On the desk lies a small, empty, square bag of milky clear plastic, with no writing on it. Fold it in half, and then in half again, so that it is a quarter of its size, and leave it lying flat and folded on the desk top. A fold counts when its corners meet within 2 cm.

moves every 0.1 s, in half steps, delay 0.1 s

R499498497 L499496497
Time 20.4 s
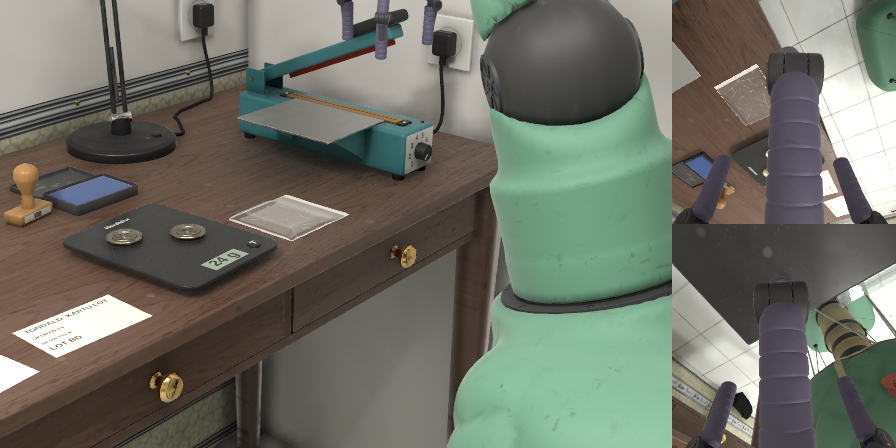C522 R627600517500600500580500440102e641480453 L518581592500600500580500440102e518480513

L497500498500506500500
L492508502500514500500
L483520503500526500500
L477530506500536500500
R501496498 L470534508500544500500
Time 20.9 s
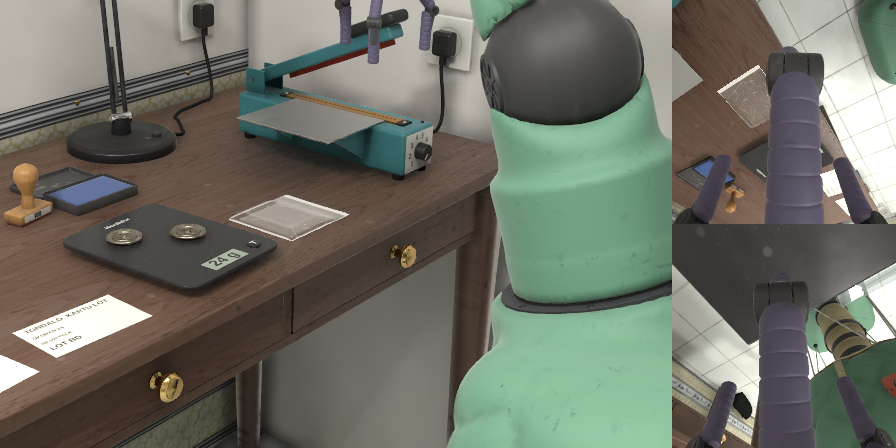C522 R627600517500600500580500440102e641480454 L516583592500600499574500432102e518481514

L467536509502546501500
L467538509502548501500
L468538507502548501500
L468538507500548500500
L468538507500548500497
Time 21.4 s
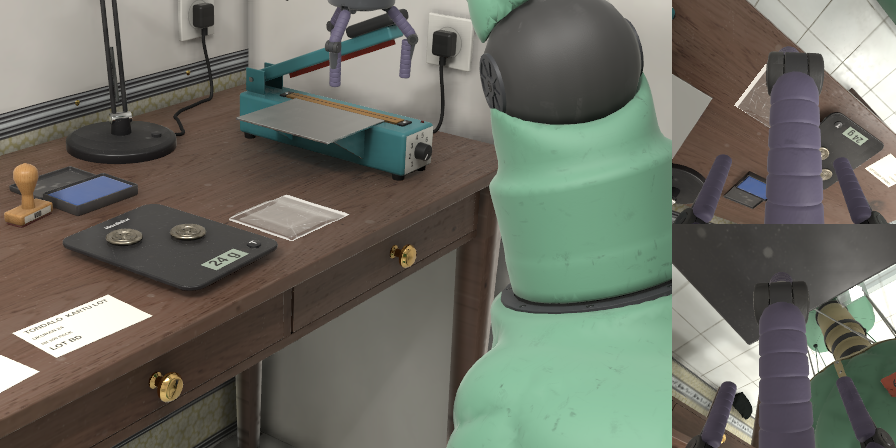C522 R627600517500600500580500440102e641480453 L509593595500600500543500410102e515487520

L467538509501548498500
L469538510501548498500
L469538510502546501500
L469538510502546501500
L468538507502548501500
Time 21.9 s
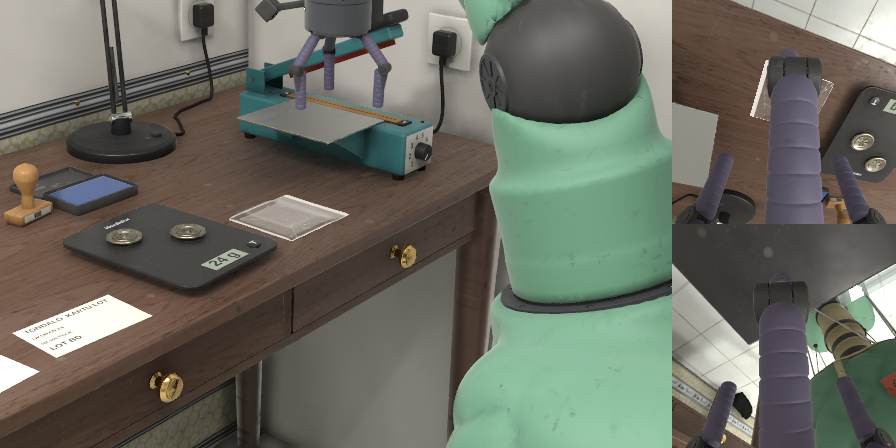C522 R627600517500600500580500440102e641480453 L502602597500600500510500401099e512493524

L467538509500548500500
L468538507500548500500
L467538509500548500500
L467538509502548501497
L467538509502548501500
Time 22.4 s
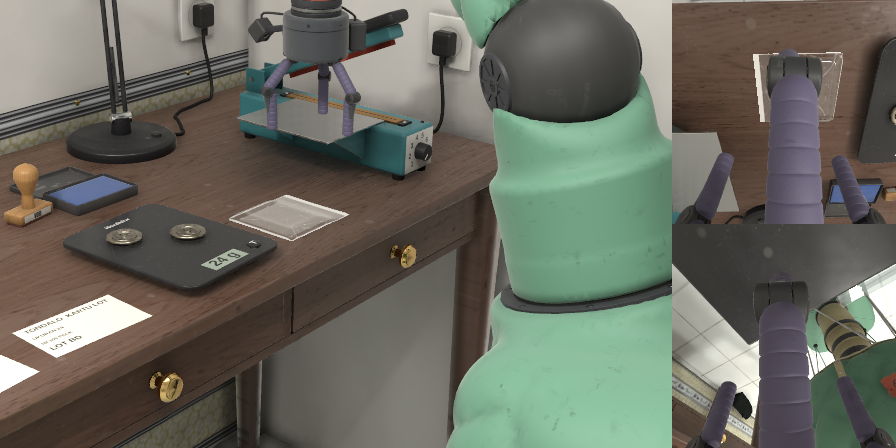C522 R627600517500600500580500440102e641480453 L495611600500600500475500403099e509500529

L470538508502548501500
L467538509500546500500
L473534508500542500500
L475528507500536500500
L483516503503526499500
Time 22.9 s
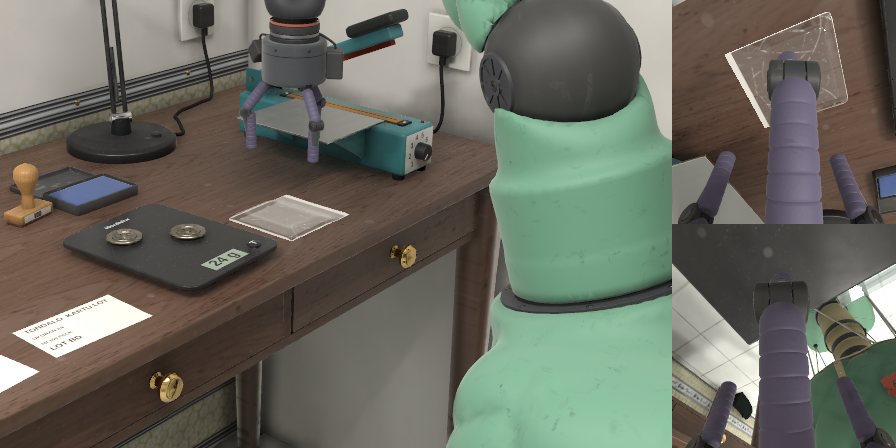C522 R627600517500600500580500440102e641480453 L488619602500600499445499416096e506508532

hold
hold
hold
hold
hold
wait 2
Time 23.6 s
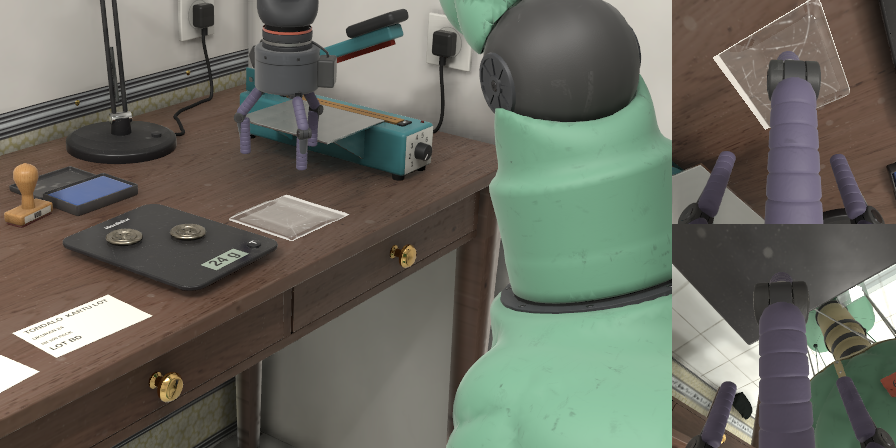C522 R627600517500600500580500440102e641480453 L487620602500600500440501420096e506509532

L501492496
hold
hold
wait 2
L497508486500500500466
L494522477
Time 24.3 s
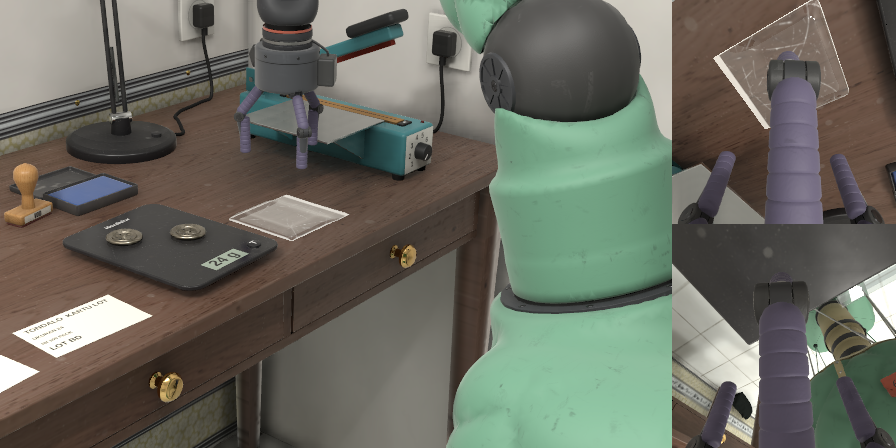C522 R627600517500600500580500440102e641480453 L487620602500600500440501420096e506508532

L489540460
L486554454
L486566454
L491572464
L495566479
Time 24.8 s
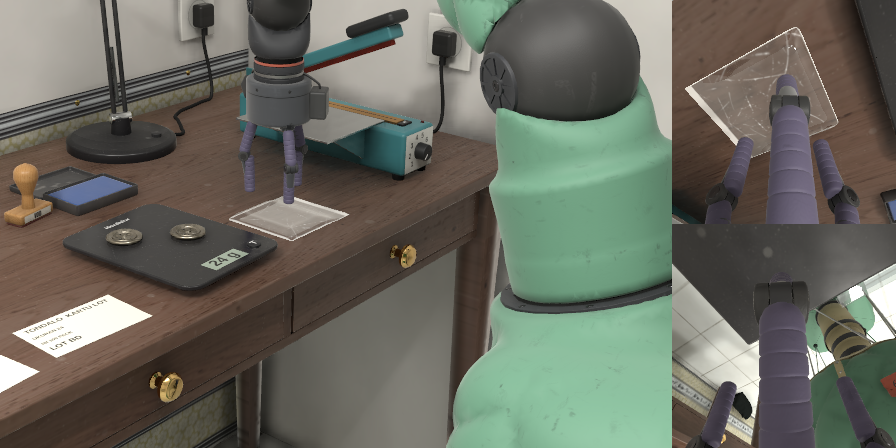C522 R627600517500600500580500440102e641480453 L485630595501600500440500420062e503510531

L497552491
L499530497
hold
L506508492500494500500
R499498497 L508506491500484500500
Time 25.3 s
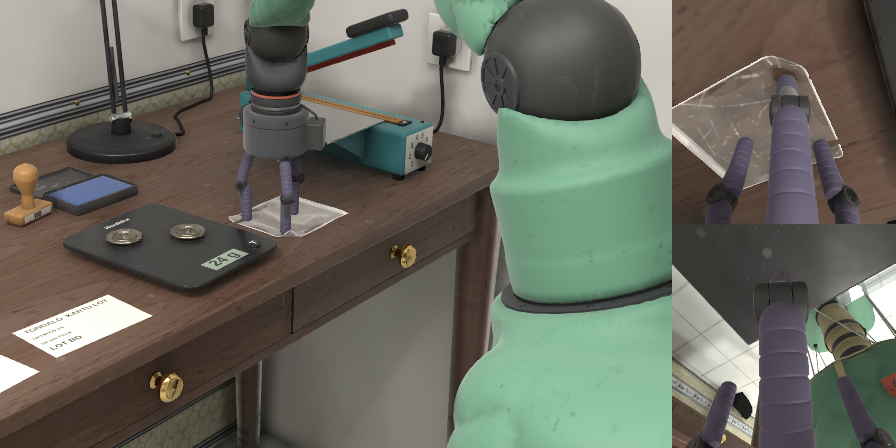C522 R627600517500600500580500440102e641480454 L484638593500600500441500420062e502515533

L515506489500470500500
L522506489500460500500
L526506487500454500500
L528506488500452500500
L528506488500450500500
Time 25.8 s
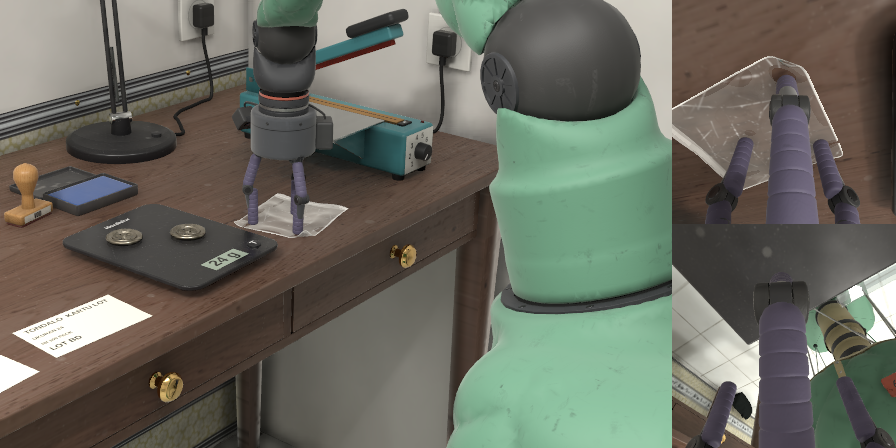C522 R627600517500600500580500440102e641480454 L487638592500600500461500408062e503514533

L528506488500450500500
L527506489500450500500
L528506491500452500500
L527506492500452500500
L529506493500450500500
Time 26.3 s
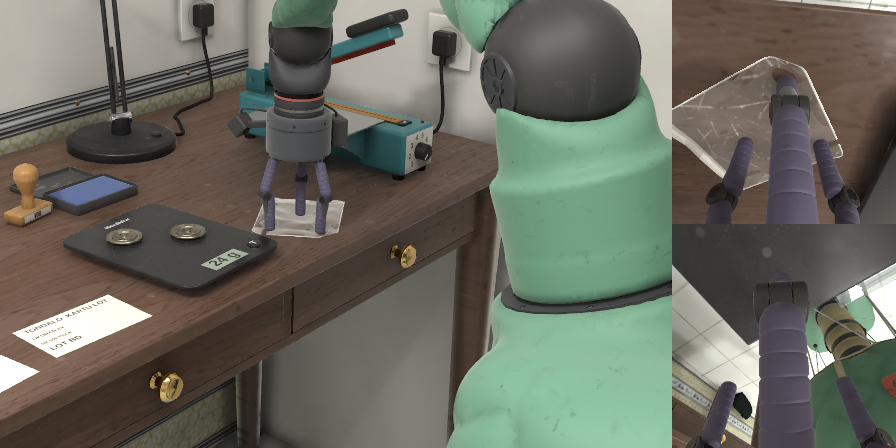C522 R627600517500600500580500440102e641480454 L492638591500600500498500400062e505512533

L528506495500450500500
L528506495501450498500
L527506497501450498500
L528506498500450500500
L527506499500450500500
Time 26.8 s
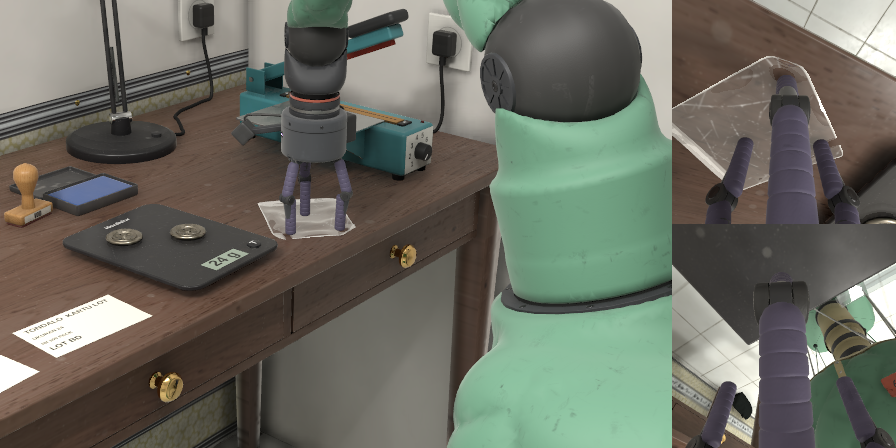C522 R627600517500600500580500440102e641480454 L497638591500600500530500405062e507512533

L527506499500450500500
L525506503501450498500
L525506503500452500500
L524506504500452500500
L524506504500450500500
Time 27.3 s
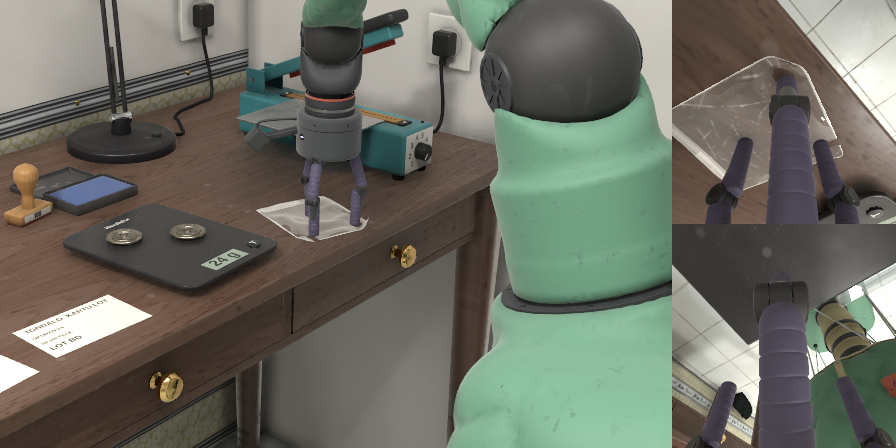C522 R627600517500600500580500440102e641480454 L502638592500600500564500423062e509512534

L523506506501450498500
L523506506500450500500
L520506506500450500500
L520506506500450500500
L519506508500450500500
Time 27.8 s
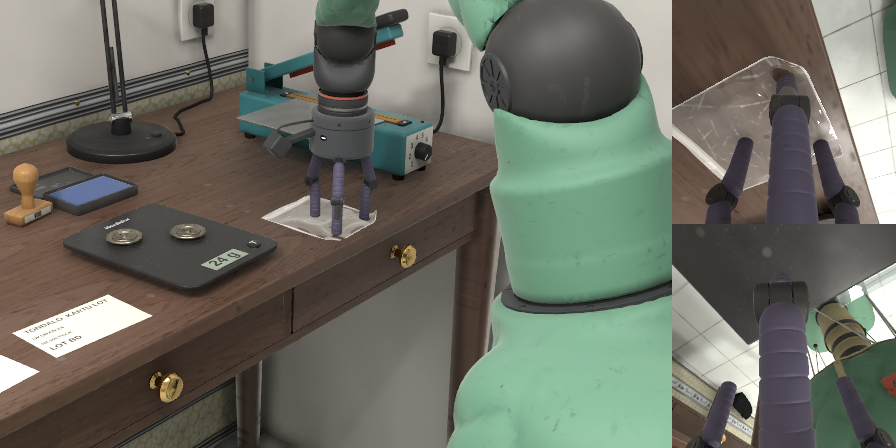C522 R627600517500600500580500440102e641480454 L506638595500600500587500450062e511513535

L519506508500450500500
L516506509500452500500
L514506507499456497500
L520502502496470485500
L529496496493484471500
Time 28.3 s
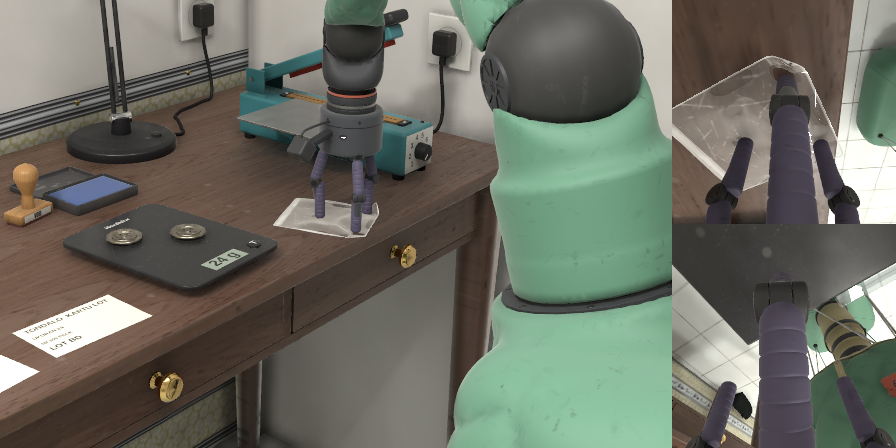C522 R627600517500600500580500440102e641480454 L508638597500600500598500478062e512514536

L552494488493494464500
L576496482495498465517
L598506478496500481500
L605516475498500496540
L596524477500500510500
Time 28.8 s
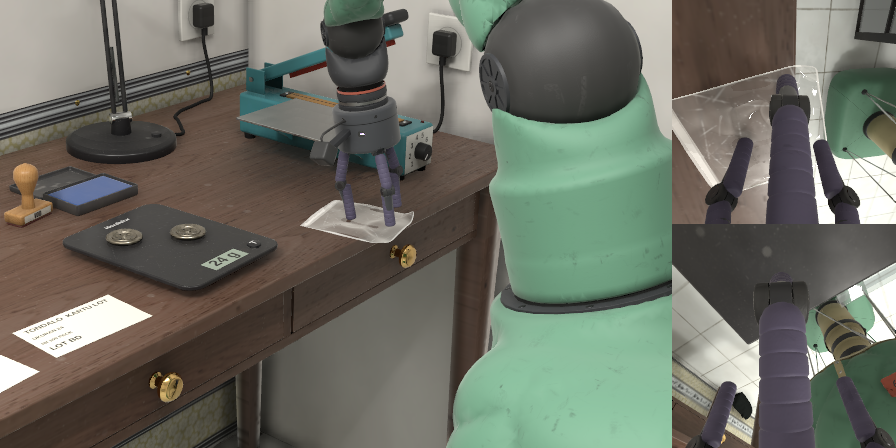C522 R627600517500600500580500440102e641480454 L520636596517598498597483483063e512513536

L576528478500500517500
L547524484501500513500
L523510492
hold
hold
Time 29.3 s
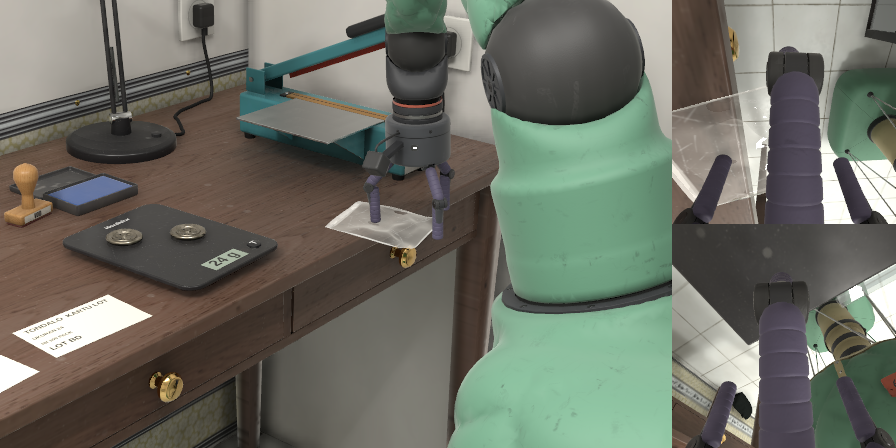C522 R627600517500600500580500440102e641480454 L532640594507600499598493483102e521512538

hold
L506510492500500510500
L504516491503502524500
L504520491505506535500
L501520491508508537500e536512518
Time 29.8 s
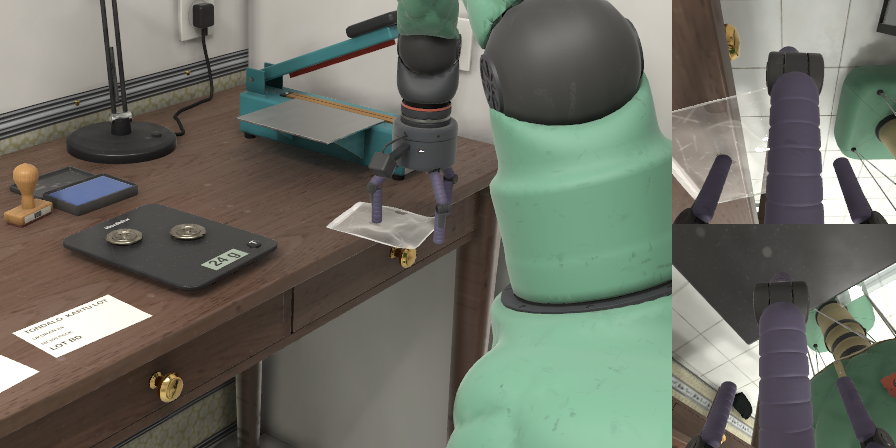C522 R627600517500600500580500440102e641480453 L532642593495600501598505482102e524512538

L500520490508512537500e537516513
L497520491510514538495e537520513
L494516491510514538500
L491514492511514540486
L489510492511514540500
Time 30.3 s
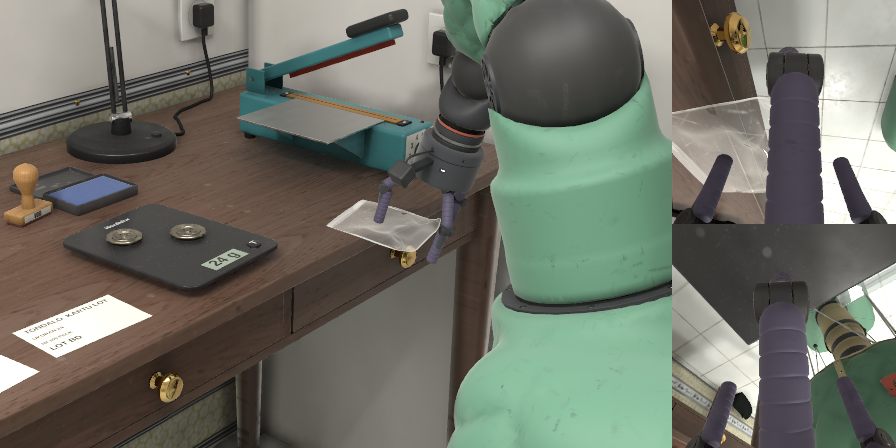C522 R627600517500600500580500440102e641480453 L531645592467594509591534475094e532515540

L489512492513514538484
L485510494513514538500
L485510494514514536485
L485508494514516536500
L486510495513514534500
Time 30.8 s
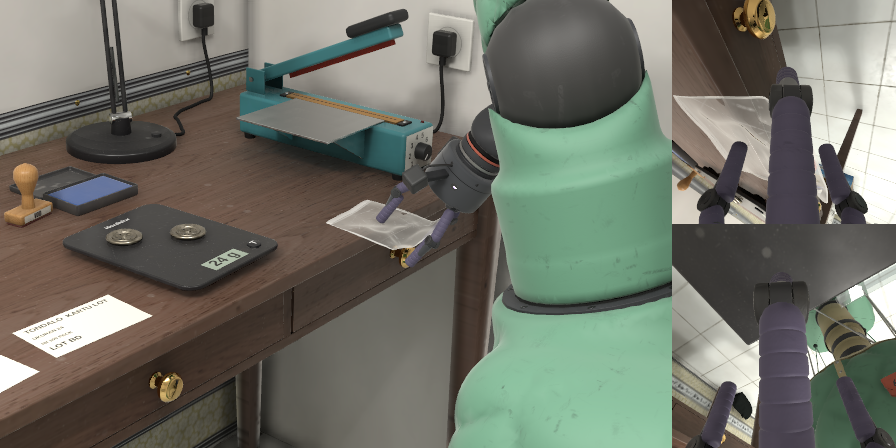C522 R627600517500600500580500440102e641480454 L528645592445581522575559471071e537520540

L491508496508510523500
hold
L498502496502502501500
hold
hold
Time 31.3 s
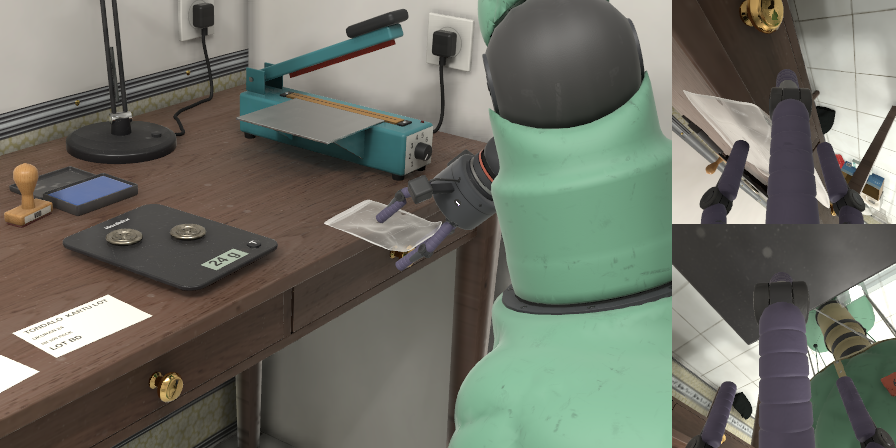C522 R627600517500600500580500440102e641480453 L527646592436571529565570471070e541525541

hold
hold
L499496497500500500500
hold
hold
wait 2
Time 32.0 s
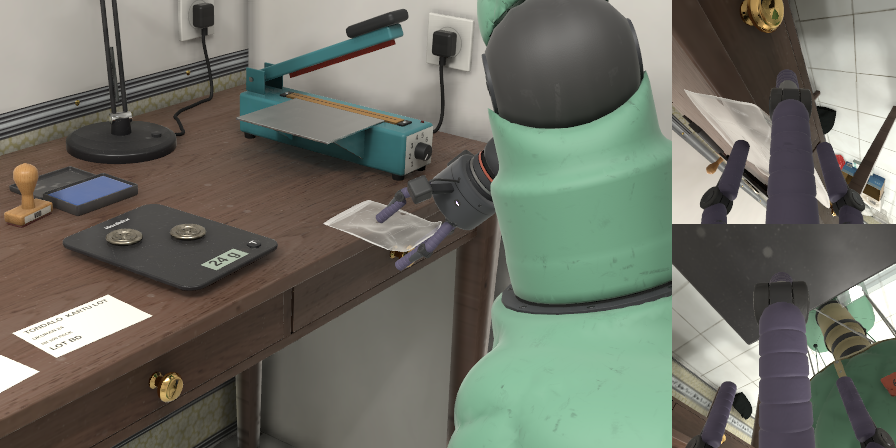C522 R627600517500600500580500440102e641480453 L527646592436571529565570471070e541525541

hold
L496504502504500508500
L492512504507500517500
L489512505511500520500
L491510503509500516500
L493500503504500508500
L496494499501502503500
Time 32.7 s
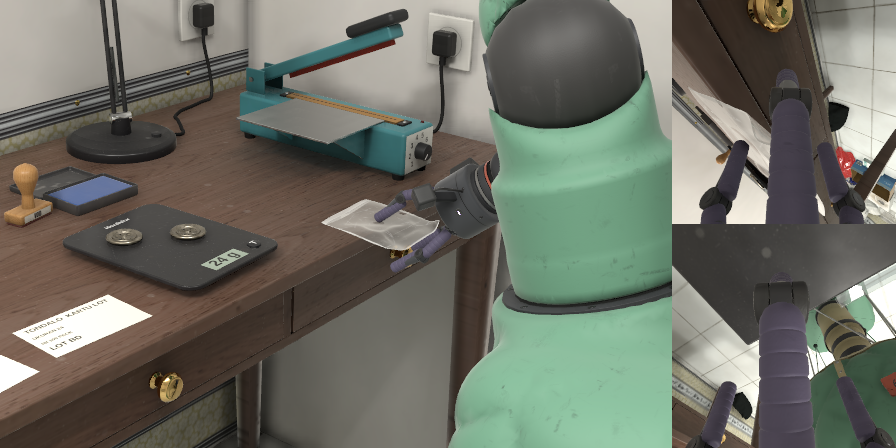C522 R627600517500600500580500440102e641480453 L525647593429562533557578475071e543531543

L496492495500510500500
L494492491498518499500
L494492488499526497500
L496494488498528496500
L497502491498520496500
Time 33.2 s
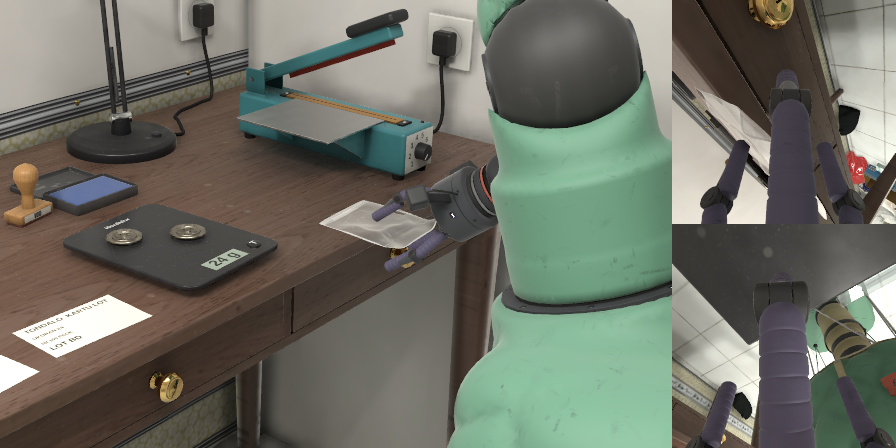C522 R627600517500600500580500440102e641480453 L524646592431562538554578470069e541529541

L500508493496510495500
L499508497
hold
hold
L503500495490500483496
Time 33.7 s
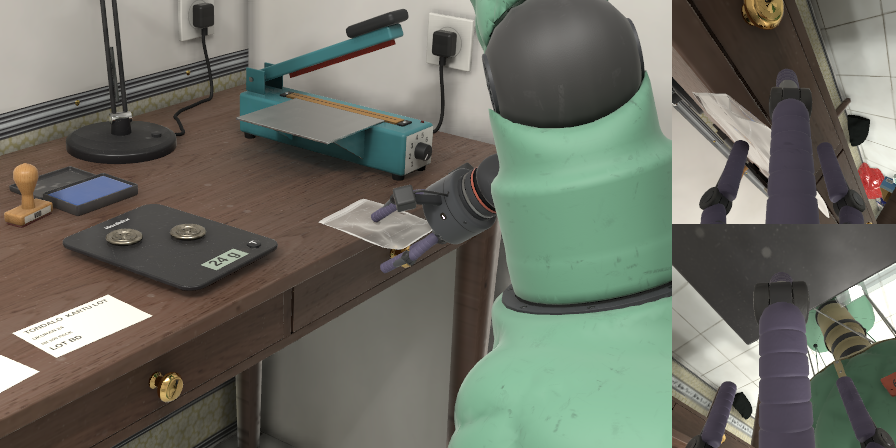C522 R627600517500600500580500440102e641480453 L524646591436563543553577464071e539527540

L505494493479500471500
L505490493473500459500
L505488493469500457500
L502486494470500455490
L502486494469500454490
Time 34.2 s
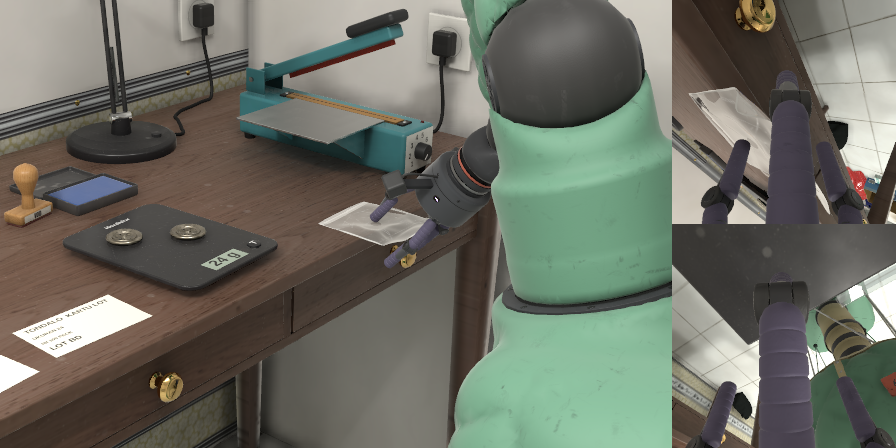C522 R627600517500600500580500440102e641480454 L524644591450580534566560455066e532516537

L502490494469500454490
L501492496469500454500
L501494496469500454497
L499494497470500455492
L498496496471500458500
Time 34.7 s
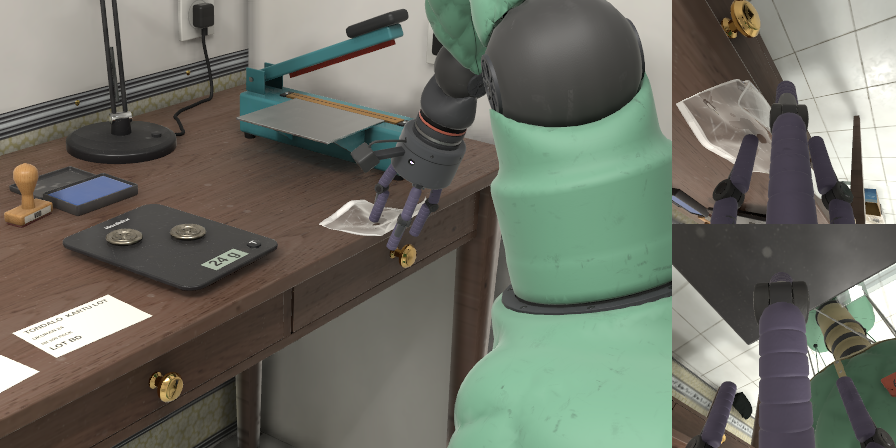C522 R627600517500600500580500440102e641480454 L524640591474595517579532447052e525508536

L498498496471500458497
L498496499473496459500
L500496500474490457500
L500494500475486458500
L499494502476484457497
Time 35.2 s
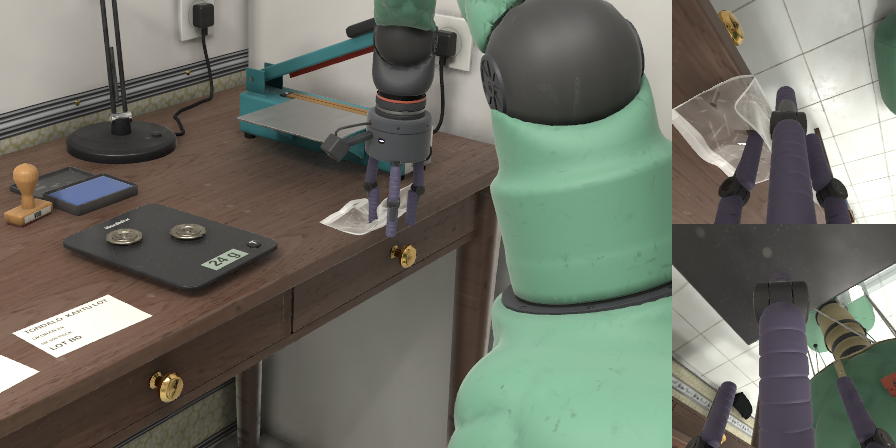C522 R627600517500600500580500440102e641480453 L522638593503600497584496447043e516510538

L498496503476482457500
L498496503476482457500
L498496503478482458500
L499496502479482456497
L497496501482482456500
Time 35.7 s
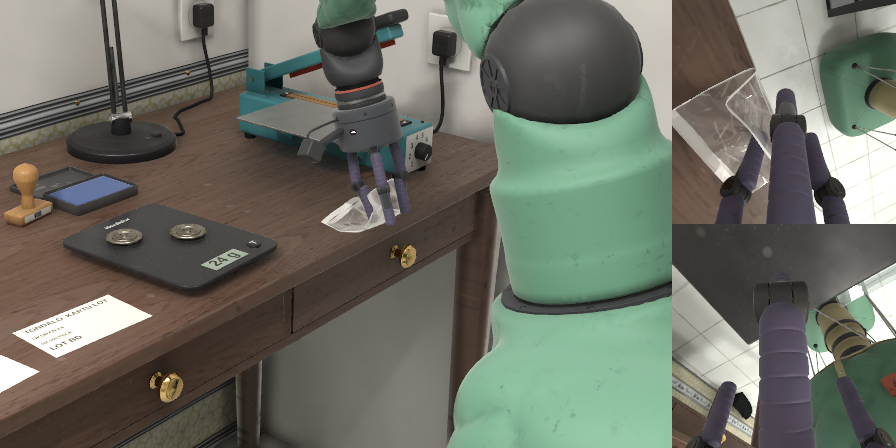C522 R627600517500600500580500440102e641480453 L521636594529595486585468459039e511518539

L496494502484480457497
L493494503485480455500
L492492504486482456497
L491494503488482455500
L491494503489482456497
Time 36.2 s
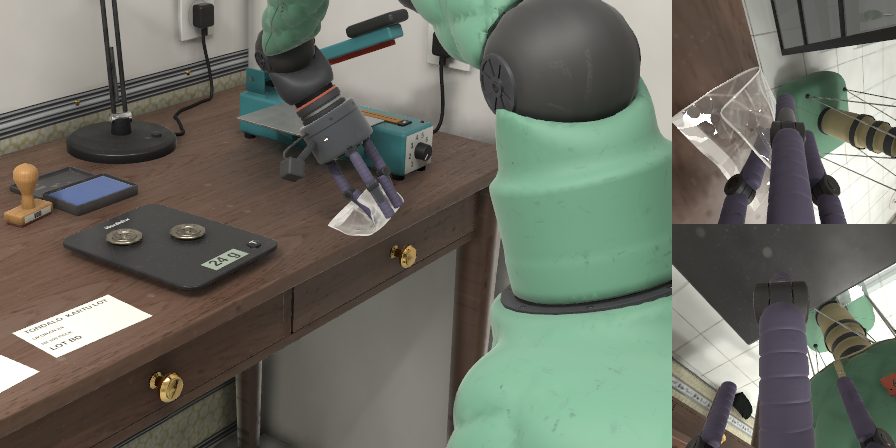C522 R627600517500600500580500440102e641480453 L519635595558579481575439476030e504532541

L490494500489482456500
L492494502491482457500
L493494500492480455500
L493494500494480457516
L498492499498484472500
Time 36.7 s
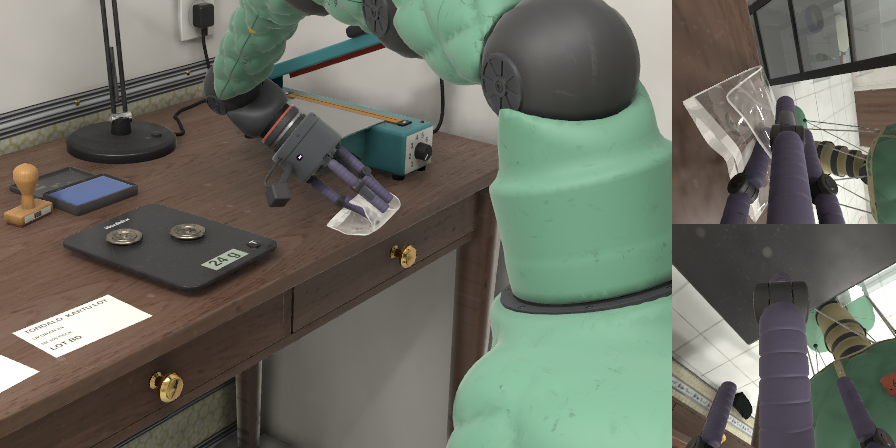C522 R627600517500600500580500440102e641480453 L517635596581556484555417490027e497549540

L508488498501490498524
L517484497504496522500
L521486495503500534500
L505492496503500531500
L481494499504500522500
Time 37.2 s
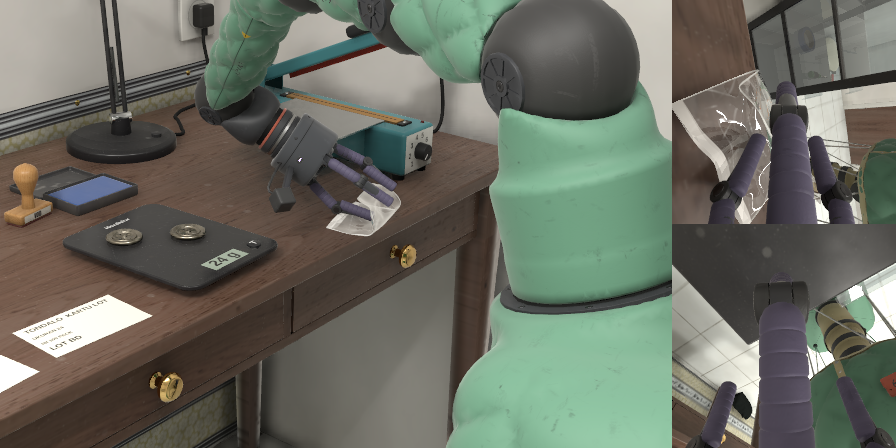C522 R627600517500600500580500440102e641480453 L519633596583555490555417494051e496544539

L458496500503500514500
L448498501502500511500
L456498501
L474498499501500506500
hold
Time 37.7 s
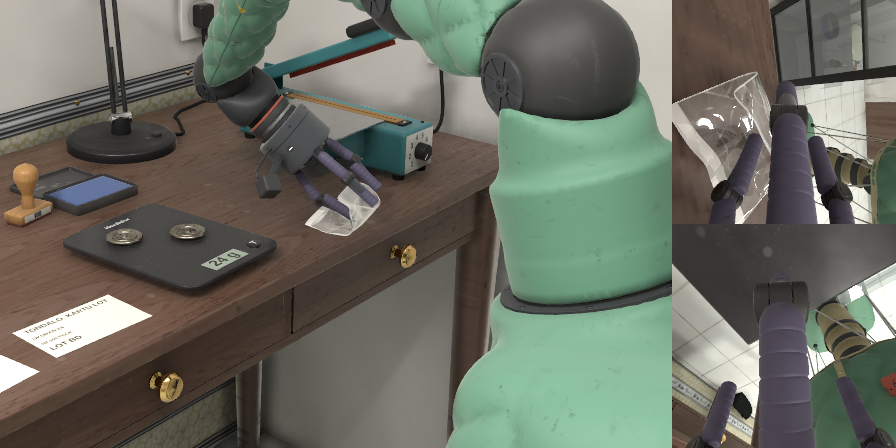C522 R627600517500600500580500440102e641480453 L512633596576565491564424493051e495540538

hold
hold
L492484502499500497497
L481470506499500494500
L466460510498500489500
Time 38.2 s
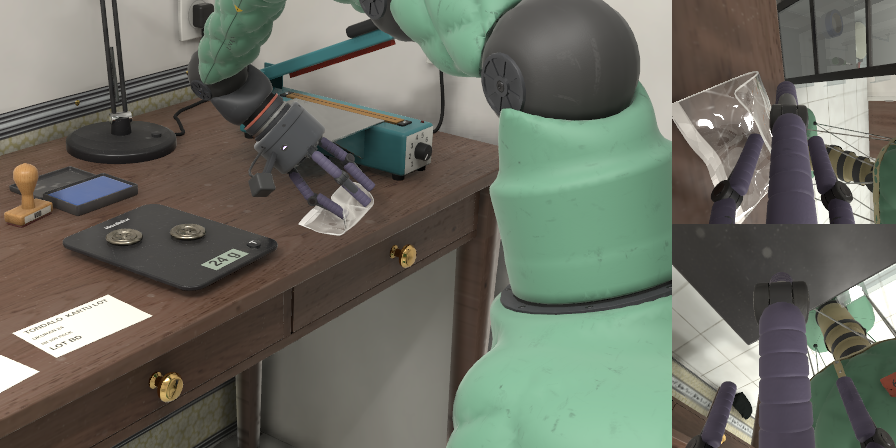C522 R627600517500600500580500440102e641480453 L510633597575565491565424493051e495540538

L460454511498498482495
L465444508497498476500
L476434503498498472500
L497442493499500473500
L515462486498500474484
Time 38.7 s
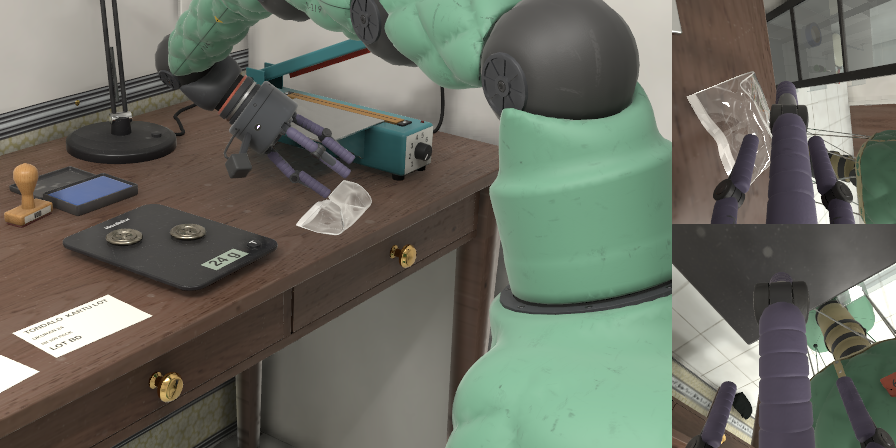C522 R627600517500600500580500440102e641480453 L503623599583555491555417495048e492549537

L534488480498498479500
L539504479497498483500
L531518483
L517522490501500496500
L499522497
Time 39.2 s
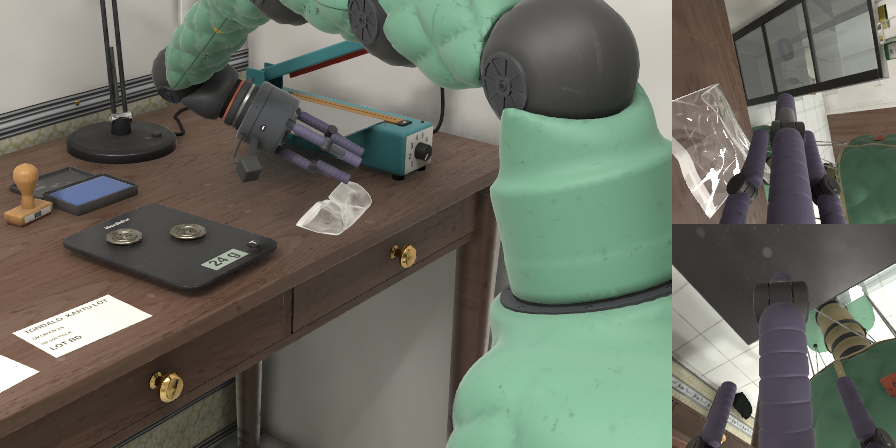C522 R627600517500600500580500440102e641480453 L509621596590543491542410497032e492550537

L489516502
L482514505501500503500
L481512506502500508500
L485514504503500517500
L488516504503500524500
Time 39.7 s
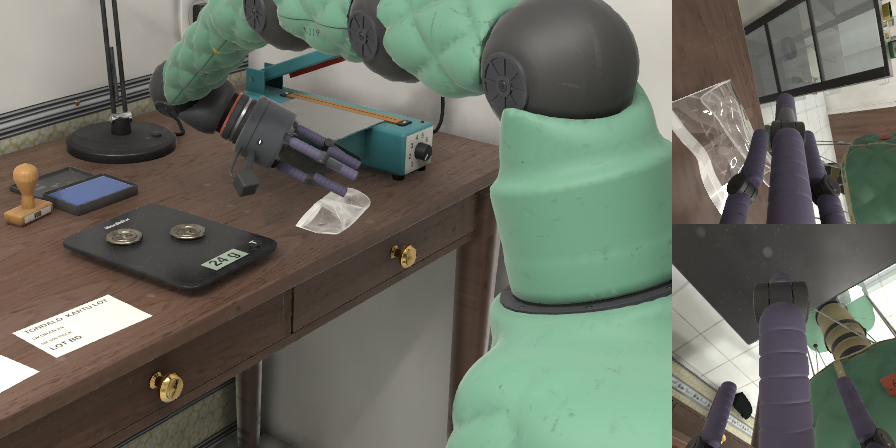C522 R627600517500600500580500440102e641480453 L506626597589545491544410496032e492556537

L492518502504506532500
L494522501505514538500
L497524501506522541500
L498524499508526542500
L502524497510528541500
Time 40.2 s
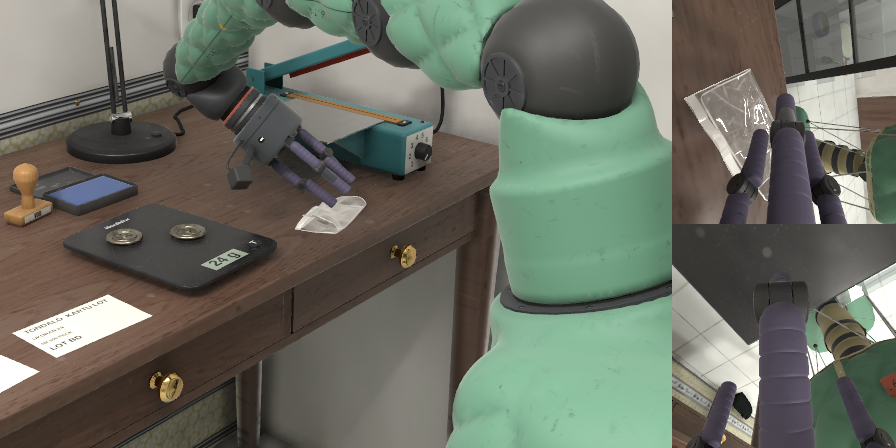C522 R627600517500600500580500440102e641480453 L504631598575565486564424488032e495548539

L503522495511528540500
L505516493513524541500
L506510492513520538500
L505504493509512528500
hold
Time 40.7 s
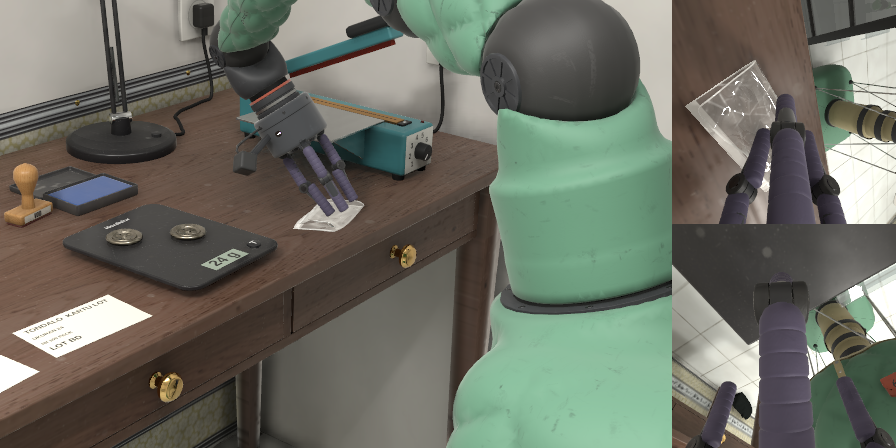C522 R627600517500600500580500440102e641480453 L505635598550584481579446470030e501535540

hold
hold
L502498497
hold
L502500497504500508500
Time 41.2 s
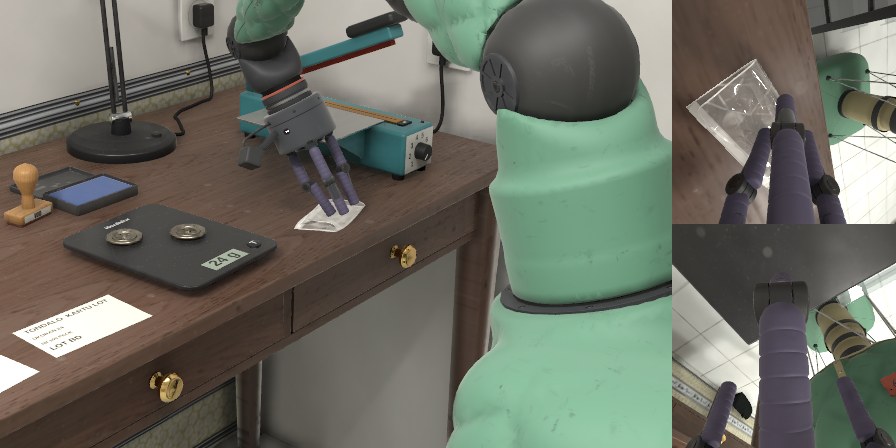C522 R627600517500600500580500440102e641480453 L505635598546587481581450468030e502533540

L503502495510498521500
L505506496514498536495
L506508495518498544500
L506510495518498547493
L506510495517498546490
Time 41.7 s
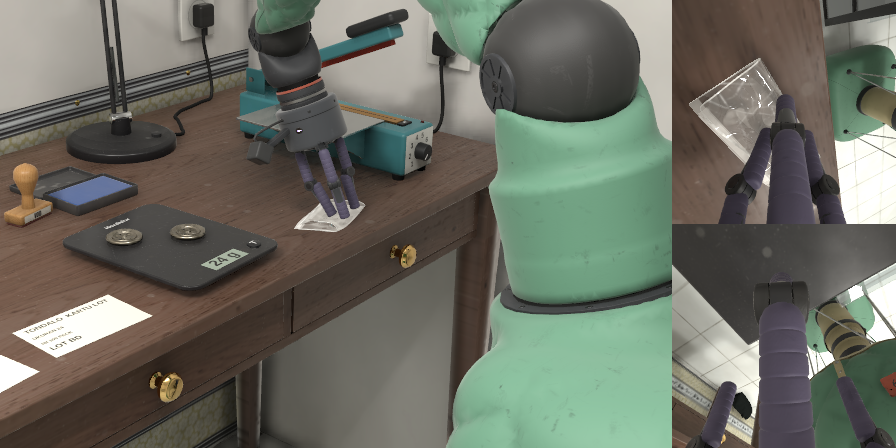C522 R627600517500600500580500440102e641480453 L506637598528595489589470466030e506521538

L505508496515500542500
L505510496514500536500
L501508498511500527500
L496506499
L489508502503500507523
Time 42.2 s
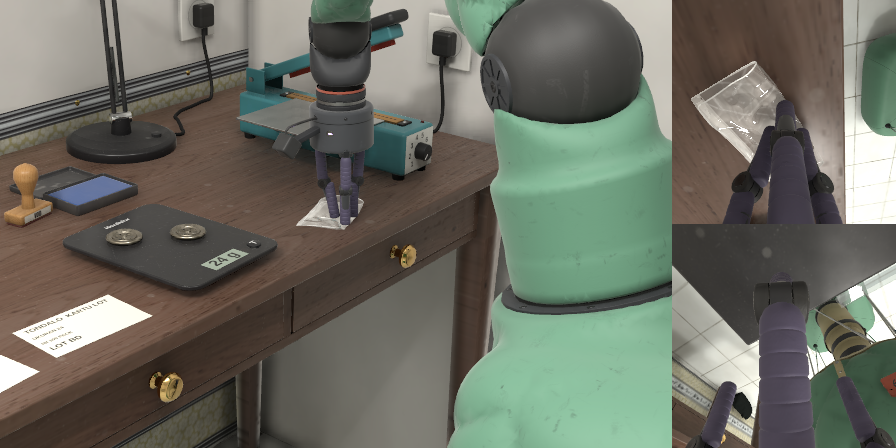C522 R627600517500600500580500440102e641480453 L507638597502600499594498465021e511513537

L486510503
L484512501500500500540
L483518500500500500540
L485520497498500499540
L491518496497500501539
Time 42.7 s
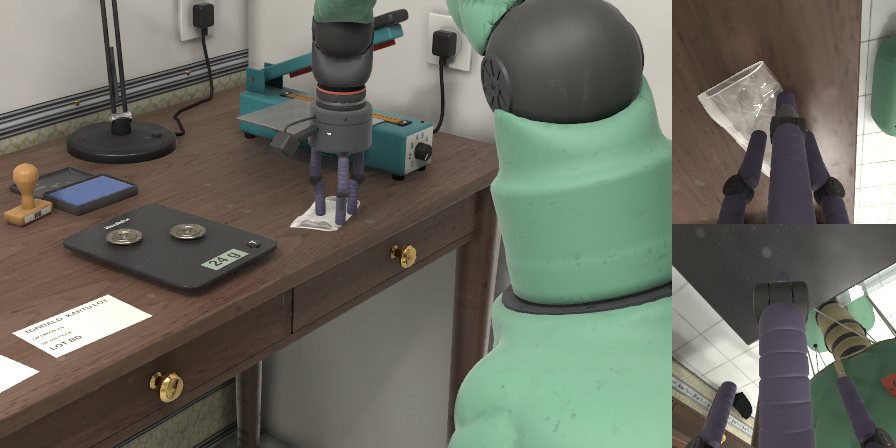C522 R627600517500600500580500440102e641480453 L504638599500600501593500464046e511514537

hold
L498504496500500500500
L498490496500500500482
L498468496
L493432500500500500479
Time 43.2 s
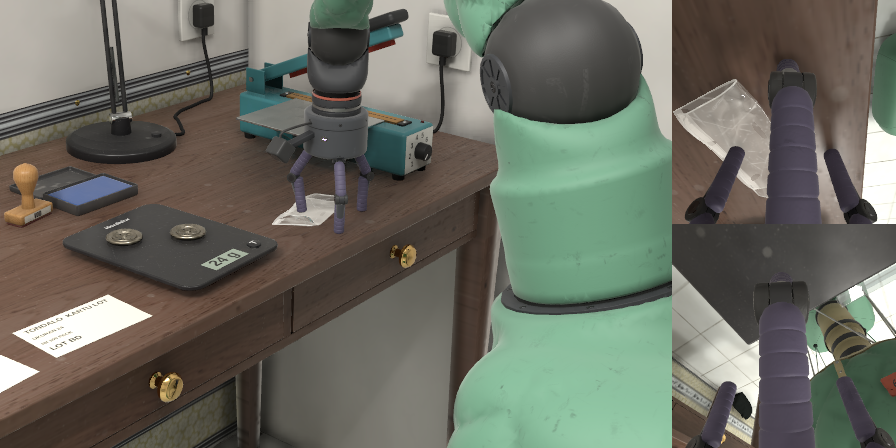C522 R627600517500600500580500440102e641480453 L503640598500600500593500464086e510515537

L485396504
L483396503500522500500
L487430501500564500500
L496470499498604499500
L498492499498626499500
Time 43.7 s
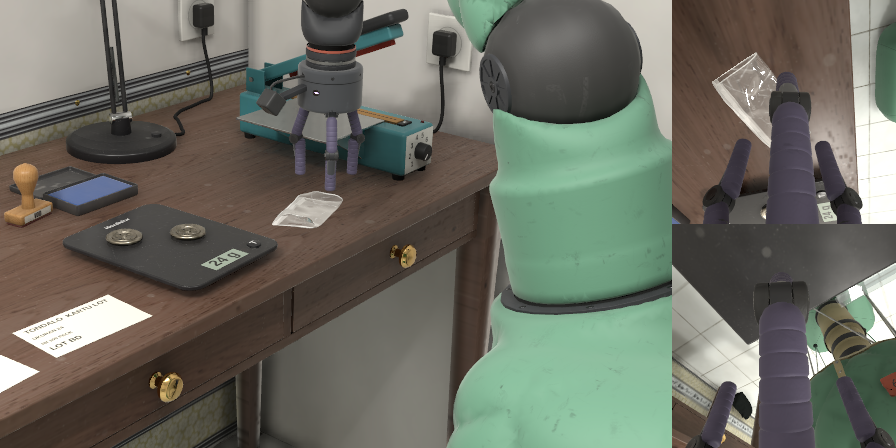C522 R627600517500600500580500440102e641480453 L501624599500600500584500447066e510506533

L498496499500632500500
L499494497500634500500
L499494497502636501500
L501496498500636500500
L501496498500612500500
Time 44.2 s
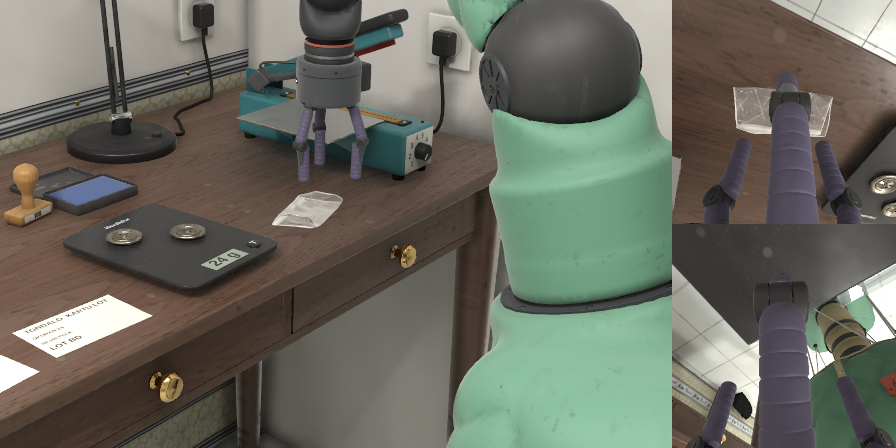C522 R627600517500600500580500440102e641480453 L501623599500600500504500400066e510506533

L499496497500570500500
L499496497
hold
hold
hold
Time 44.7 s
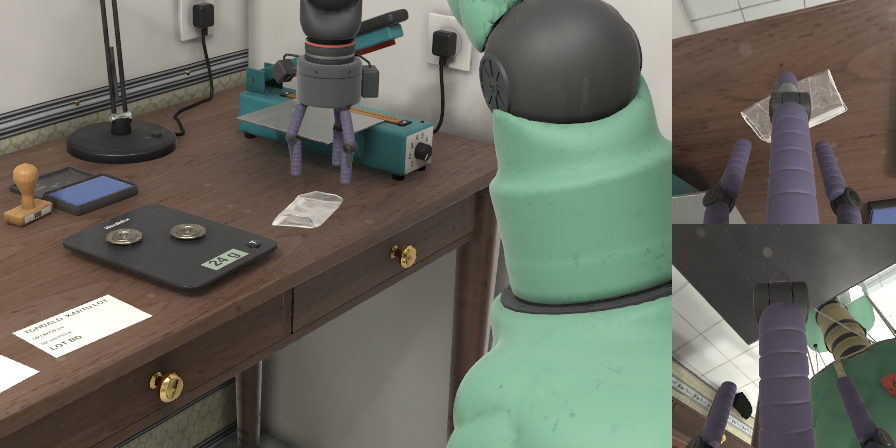C522 R627600517500600500580500440102e641480453 L501623599500600500464500407066e510506533

L502504497500484500460
L504512498500470500460
L507520497500460500460
L507520497500458500500
L507522497500456500500
